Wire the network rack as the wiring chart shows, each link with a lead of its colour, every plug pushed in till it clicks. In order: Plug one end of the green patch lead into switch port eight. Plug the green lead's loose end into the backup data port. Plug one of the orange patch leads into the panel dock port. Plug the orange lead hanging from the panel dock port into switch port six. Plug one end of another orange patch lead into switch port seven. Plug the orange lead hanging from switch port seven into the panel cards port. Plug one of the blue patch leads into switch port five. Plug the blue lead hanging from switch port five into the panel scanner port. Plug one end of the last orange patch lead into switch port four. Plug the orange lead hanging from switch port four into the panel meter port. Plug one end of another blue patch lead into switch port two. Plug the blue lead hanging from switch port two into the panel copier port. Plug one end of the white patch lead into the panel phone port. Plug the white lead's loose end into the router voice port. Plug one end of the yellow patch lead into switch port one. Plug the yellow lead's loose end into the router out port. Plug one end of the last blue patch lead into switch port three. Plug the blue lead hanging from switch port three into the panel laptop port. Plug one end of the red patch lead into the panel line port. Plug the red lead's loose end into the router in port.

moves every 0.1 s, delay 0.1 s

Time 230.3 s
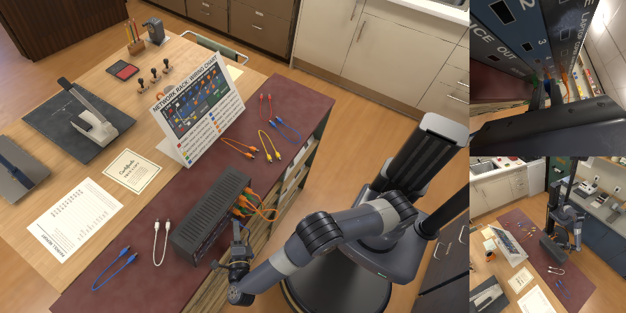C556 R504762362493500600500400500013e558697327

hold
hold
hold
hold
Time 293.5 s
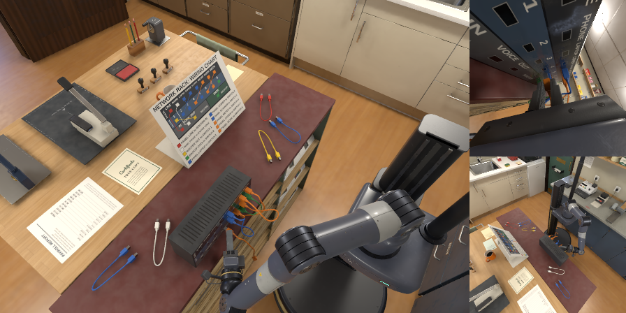C556 R499762354494501600500400501013e543690314

hold
hold
hold
hold
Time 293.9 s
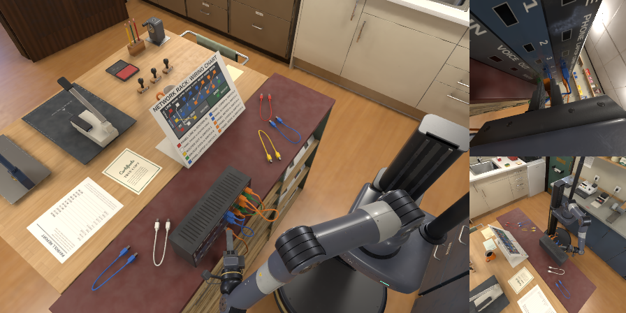C556 R499762354494501600500400501013e543690314

hold
hold
hold
hold
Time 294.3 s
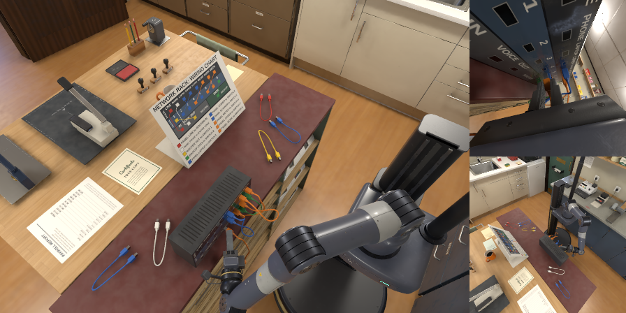C556 R499762354494501600500400501013e543690314

hold
hold
hold
hold
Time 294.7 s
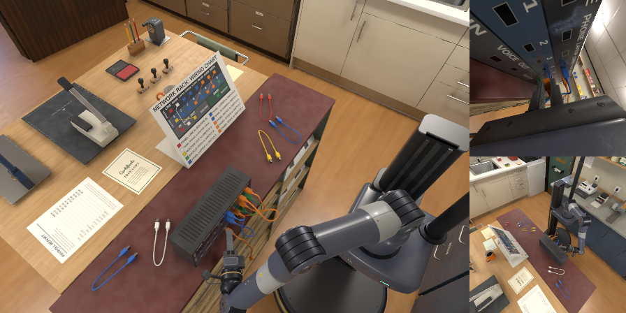C556 R499762354494501600500400501013e543690314

hold
hold
hold
hold
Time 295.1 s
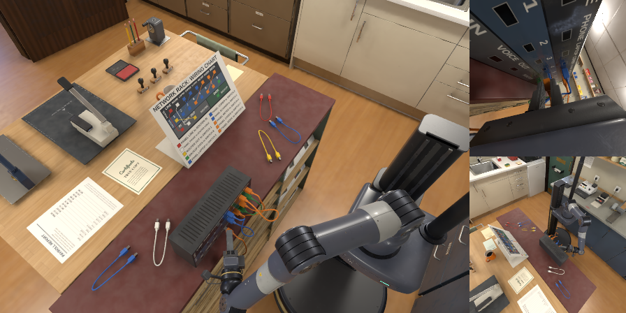C556 R499762354494501600500400501013e543690314

hold
hold
hold
hold
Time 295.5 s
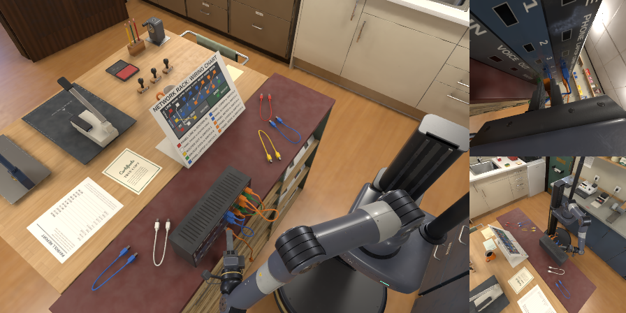C556 R499762354494501600500400501013e543690314

hold
hold
hold
hold
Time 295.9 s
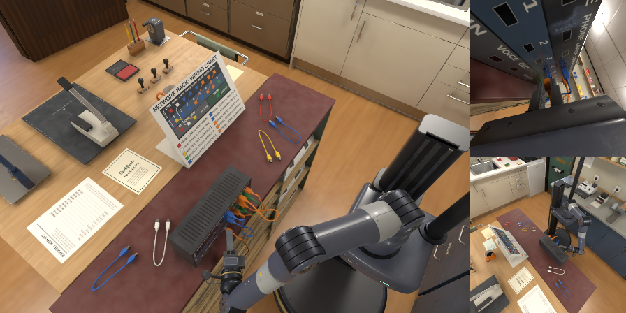C556 R499762354494501600500400501013e543690314

hold
hold
hold
hold
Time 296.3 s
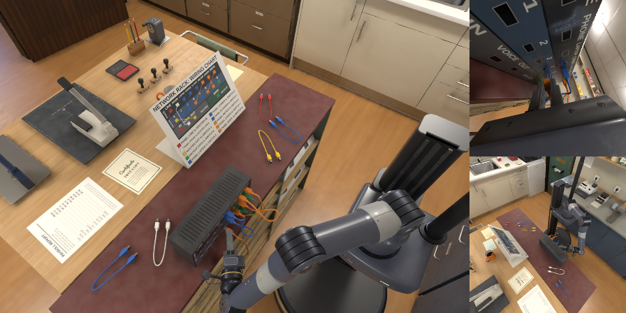C556 R499762354494501600500400501013e543690314

hold
R500499501
R499499502
R498500502
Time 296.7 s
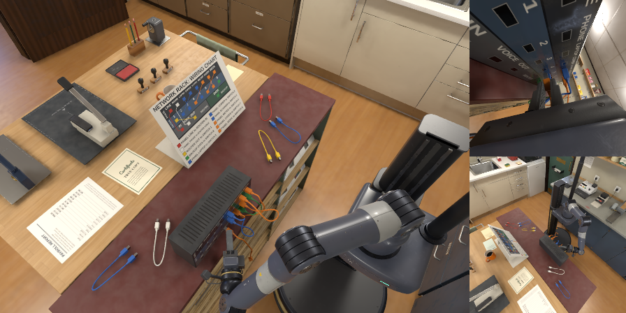C556 R499762354494501600500400501013e543690314

R498500502
hold
R500499502
R499499502
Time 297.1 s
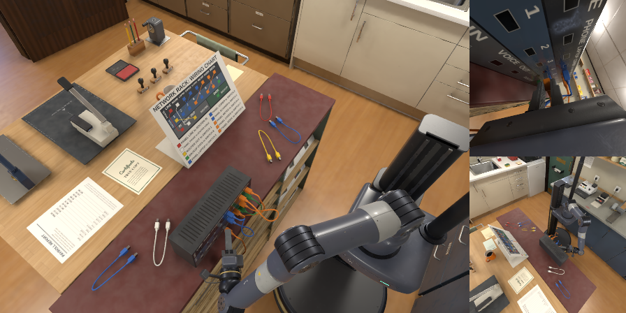C556 R498763355494501600500400501013e543691314

R498499502
hold
R500499502
R499499502
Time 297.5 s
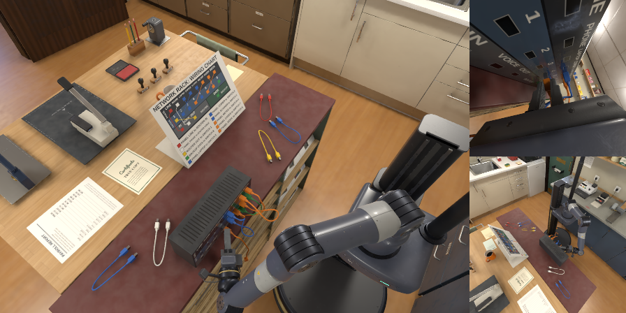C556 R497762355494501600500400501013e542691315

R498499502
R498499503
R499499503501500500500
R499499503
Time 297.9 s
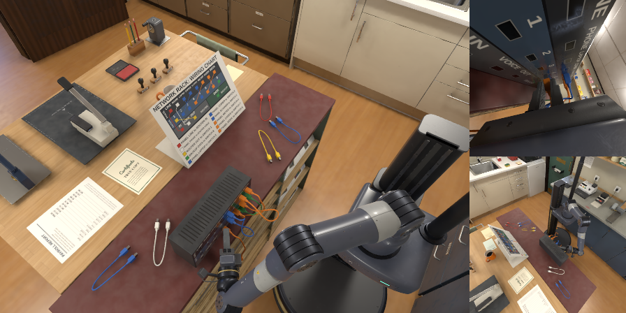C556 R496763356494501600500400501013e542691315

R498498503
R498498504
hold
R499498503
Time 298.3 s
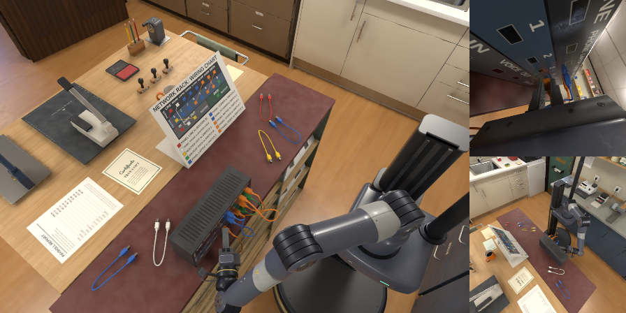C556 R495763356494501600499400501013e542691316

R498498504
R498498504
R498498504
R497498505
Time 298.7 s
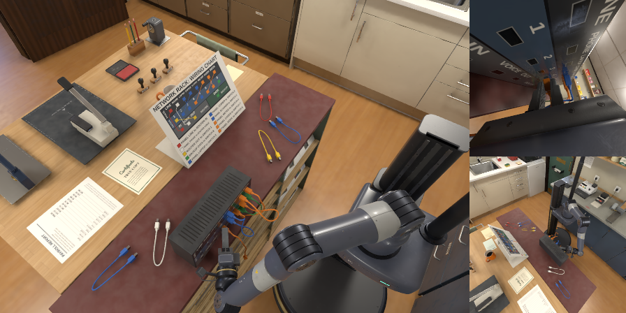C556 R495763356494501600499400501013e542692316

R497499505
R497499505
R497499505
R497499505
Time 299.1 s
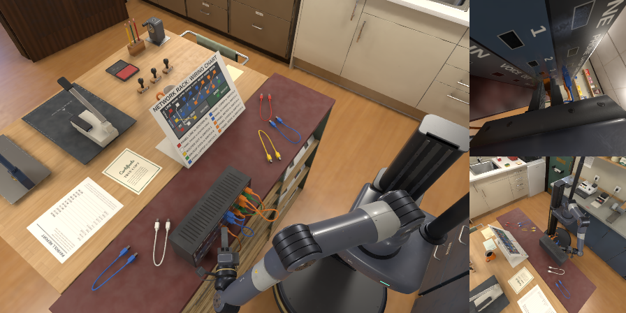C556 R494763357494500600499400500013e541692316

R497498505
hold
hold
R499499503
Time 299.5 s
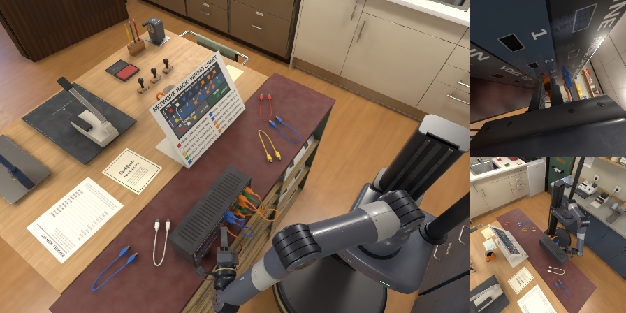C556 R494763357494500600499400500013e541692317

R501499502
R502499501
R502499500
hold
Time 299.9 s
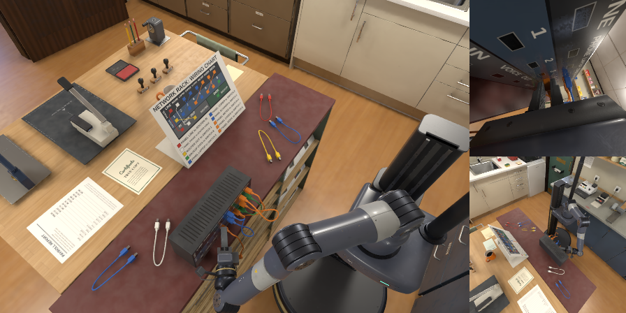C556 R494763357494500600500400500013e541692316

hold
hold
hold
hold
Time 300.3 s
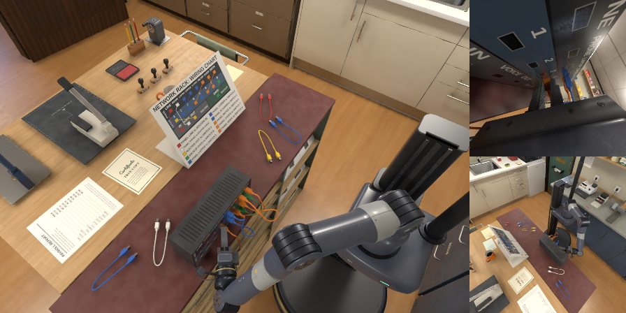C556 R494763357494500600500400500013e541692316

hold
hold
hold
hold
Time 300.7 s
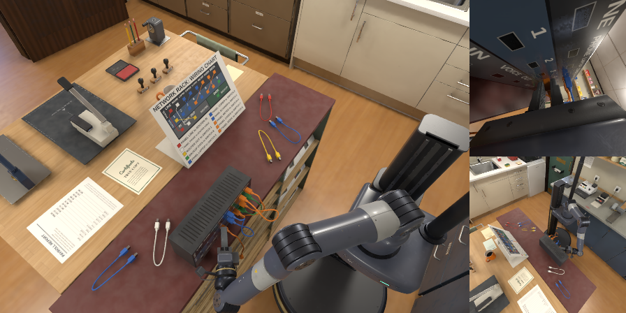C556 R494763357494500600500400500013e541692316

hold
hold
hold
hold
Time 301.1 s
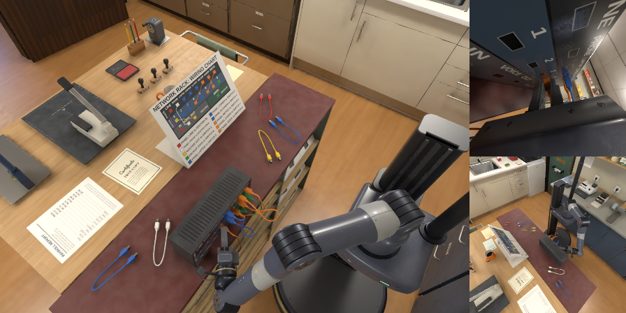C556 R494763357494500600500400500013e541692316

hold
hold
hold
hold
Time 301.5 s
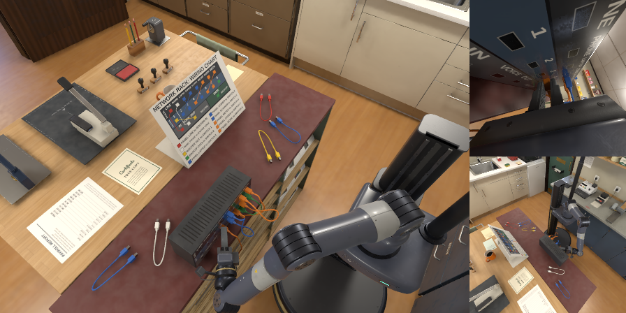C556 R494763357494500600500400500013e541692316

hold
hold
hold
hold
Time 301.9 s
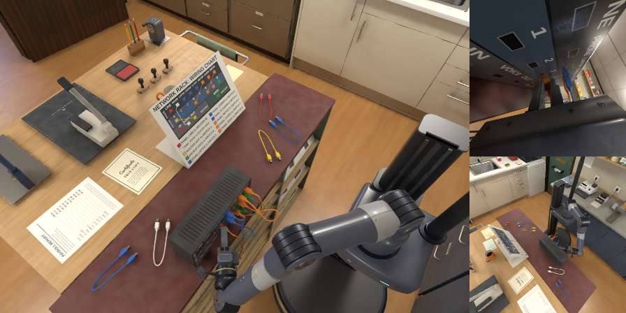C556 R494763357494500600500400500013e541692316

hold
hold
hold
hold
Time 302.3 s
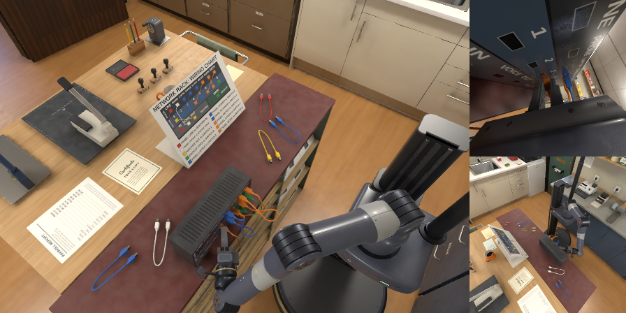C556 R494763357494500600500400500013e541692316

hold
R503499500500501500514
hold
R502499500
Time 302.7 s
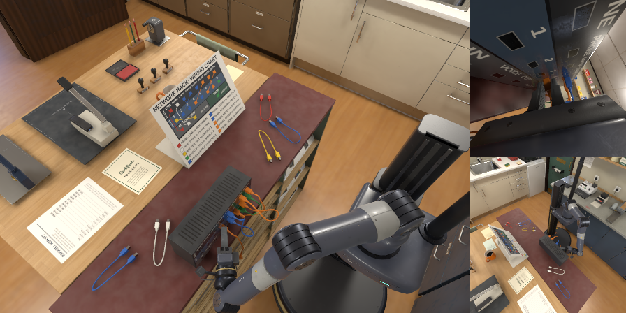C556 R494763357494500600499400500019e541692316

hold
hold
hold
R501499499
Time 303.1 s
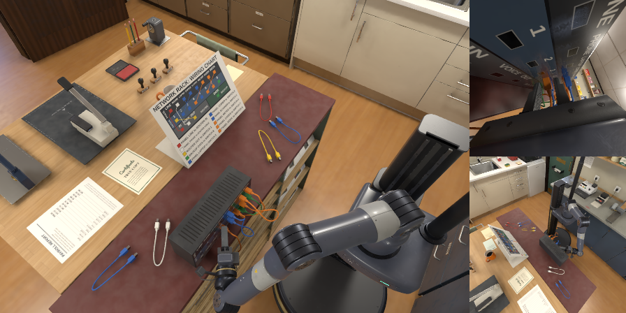C556 R495762357494500600500400500027e541692316

R500499498
R501499495
R502499492
R504499489
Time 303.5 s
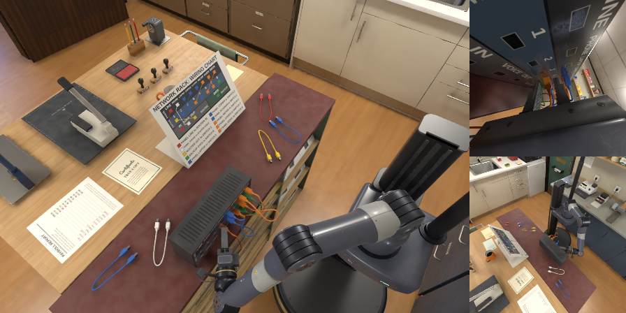C556 R495762355494500600499400500027e542692316

R506499486
R509500484499500501500
R510500483497500502500
R510502485494501503500
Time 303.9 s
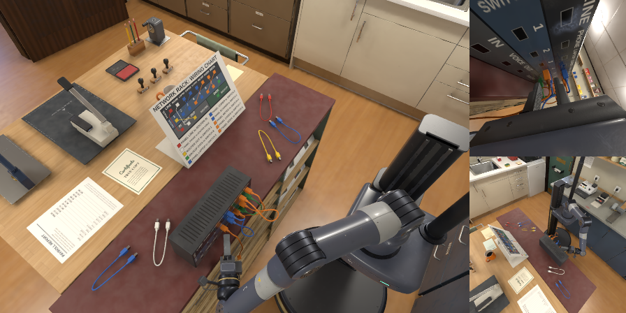C556 R497763349494501600500400501027e543692312

R510505488490502504500
R509507492487502505500
R508507494485503507500
R507507495484504507500
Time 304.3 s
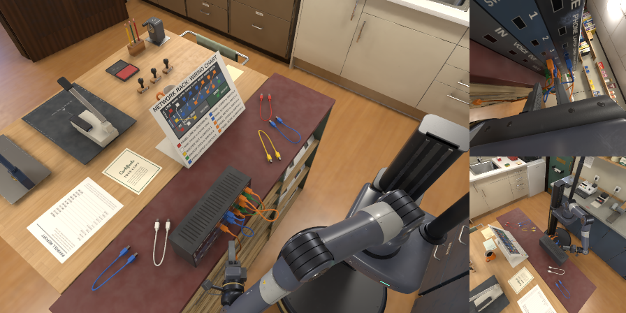C556 R501765344496516599507402516027e546687309

R508506494484505507504
R508506494485506508500
R508507493485506508497
R507507494484506508500
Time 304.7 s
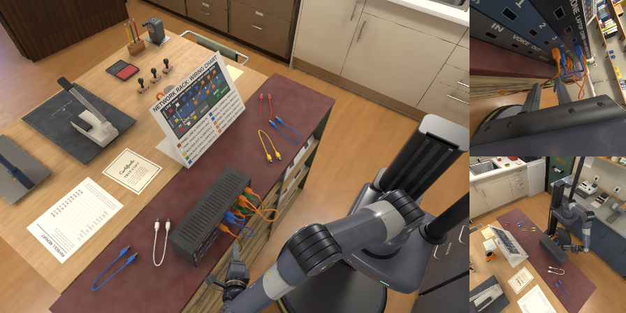C556 R504768341500538593520409537031e549679310

R507506494485507508500
R506506494486508508500
R506506494486509507500
R506505495486509507500
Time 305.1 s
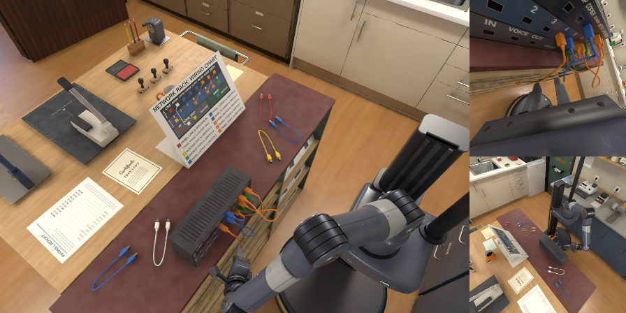C556 R507771338504557582535422553028e551672313

R506505494486509507505
R506506493487510507500
R506506494488511507500
R505505494488511507497
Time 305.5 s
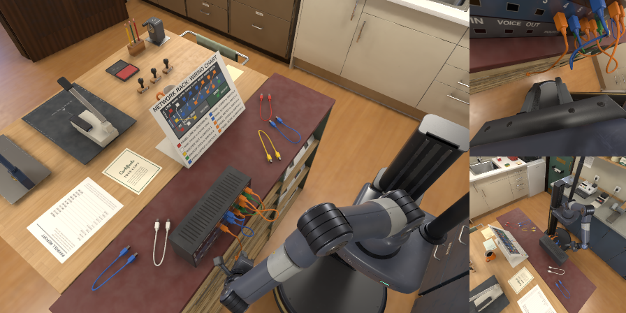C556 R509774335508573568551438560033e553666317

R506505494488511507500
R506504494488512507500
R506503494489512507500
R504502496493507504500
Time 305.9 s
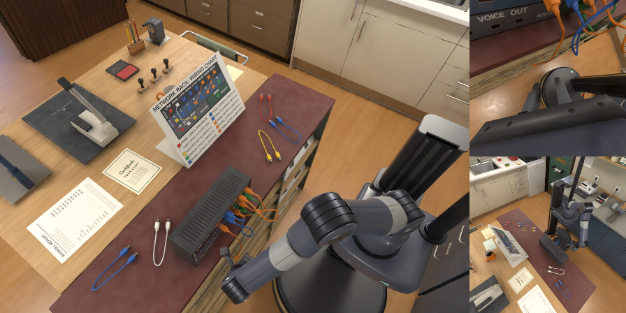C556 R511776332510584553567455559030e555662321

hold
hold
R501499500
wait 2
R502501498495506503500
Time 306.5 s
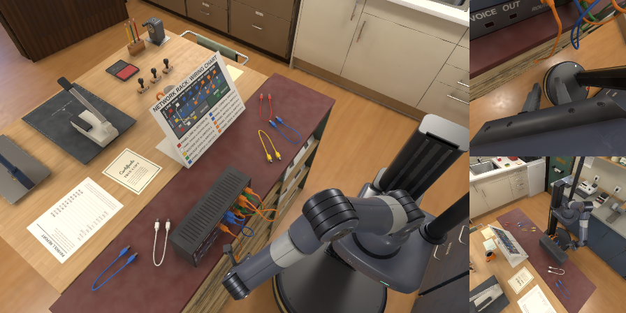C556 R512777331510587549570459559030e555660323

R504503495491511505504
R505504494489513506500
R506505493490514506497
R506504493490515506500
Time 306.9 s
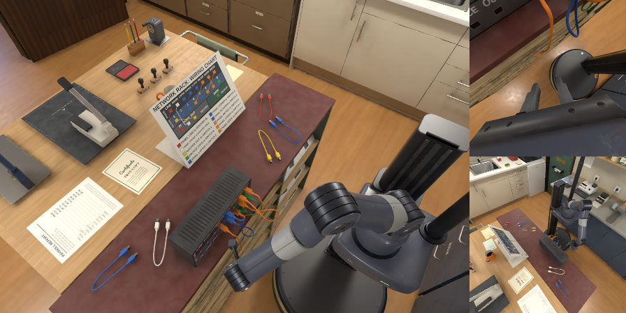C556 R513778329510593536581471551034e556657325

R506503493490515506500
R505503494491515505500
R505503494491515505500
R505503493491515505500
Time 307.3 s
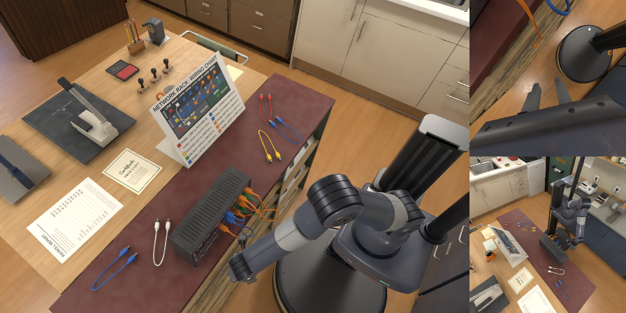C556 R515780326509597520593484534031e558655329

R505503493491515505500
R505504493492515504504
R505504494492516504500
R504504495493516504500
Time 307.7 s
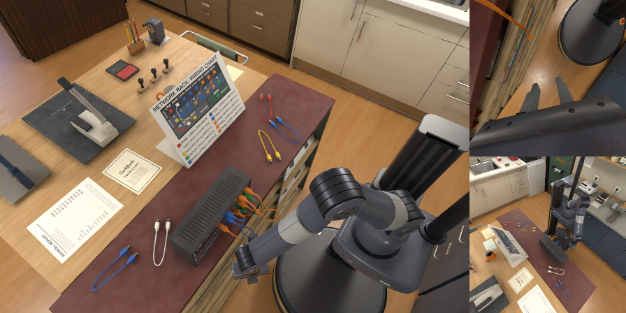C556 R517782323505600506599494513035e559652332

R503504496493516503500
R502505497493516503500
R501506499494516503500
R501506500495517502503
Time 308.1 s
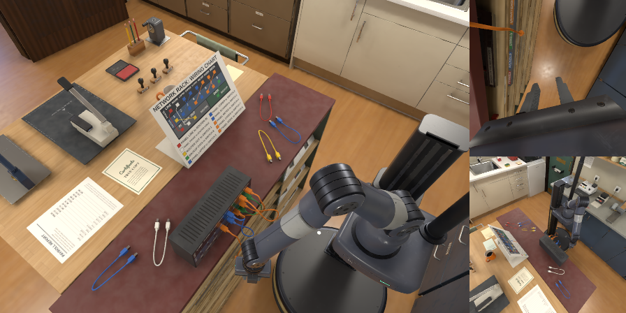C556 R518784322500600495599499489035e559652334

R500507500495517502500
R499507500495517503500
R499506501495517503496
R500506501496517503500
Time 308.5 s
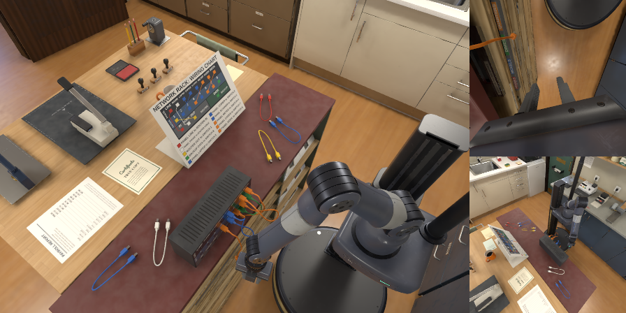C556 R518787321494599489593501464038e558653336

R501506500496516502500
R501506500496515502500
R500505501497514502500
R501504501498510501500
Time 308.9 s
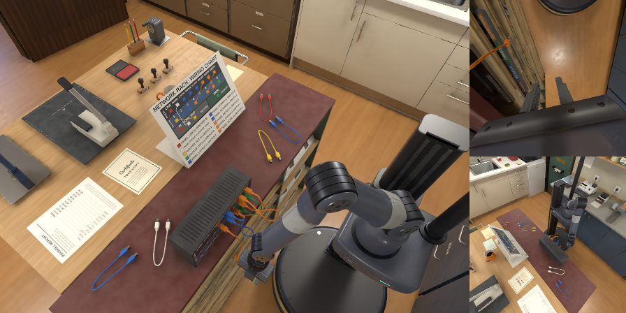C556 R518790322488598485582501443034e556654337

R501502500499506501500
R501501500500503501500
R501500500
hold
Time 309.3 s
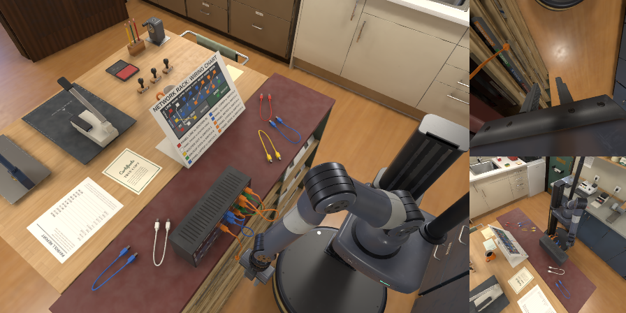C556 R518791322485598485577502436034e556654336

hold
R500499500
R497500497499503501500
R493502493498508503500
R489504489496514505500
R484505487495520507500
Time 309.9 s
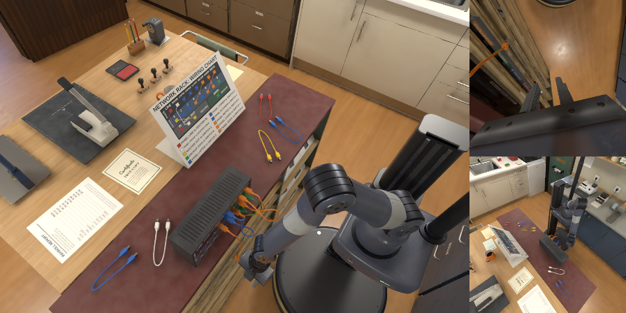C556 R516791320483597485573502432034e555655335

R481506488496525509500
R480507490496530510500
R482507496496533510500
R485508502497536511500
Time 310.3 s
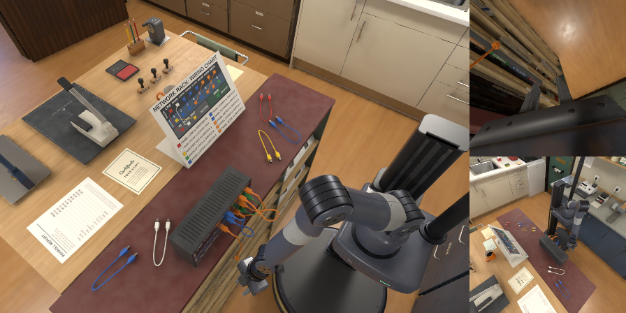C556 R509794315466593488544504410034e554659330

R490512508499540511500
R497523514500544511500
R506532519501546512500
R514532523503544513500
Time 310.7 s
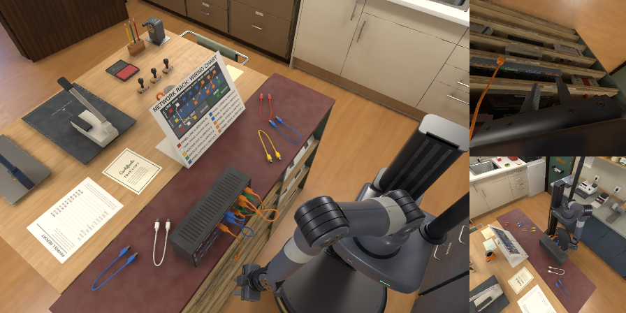C556 R504801318451586511485504401034e551668319

R521527524505540513500
R525521523507534513500
R524515520507526511500
R520509515505519509500
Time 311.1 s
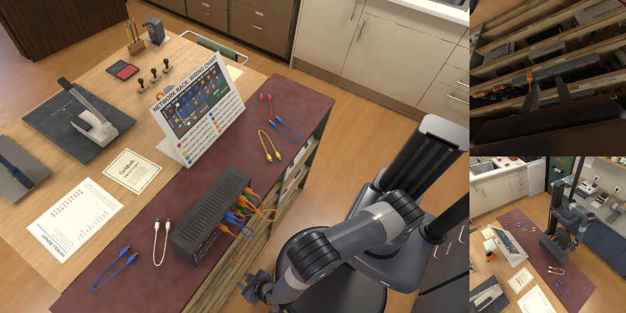C556 R512813328452575546432501427034e549685306

R514505510504512506500
R507502505502506503500
hold
hold
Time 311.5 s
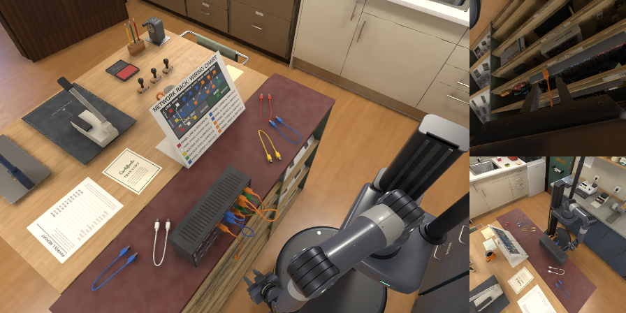C556 R518816333456567560419498442034e549692301

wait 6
R501500501
R500501502500501500500
R499502504501502499503
R496504507501503499500
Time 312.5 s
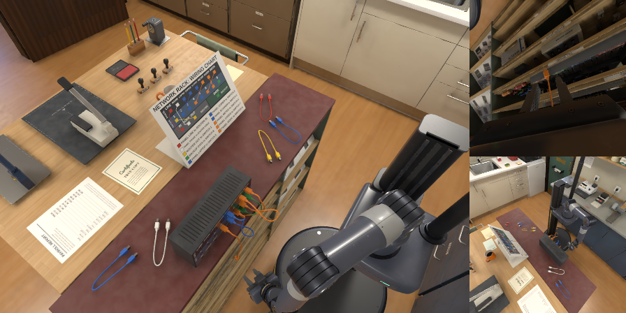C556 R518816333457567560418498443035e549692301

R493505510501505500494
R492508514502507499500
R491510515502507499494
R490510516502508499500
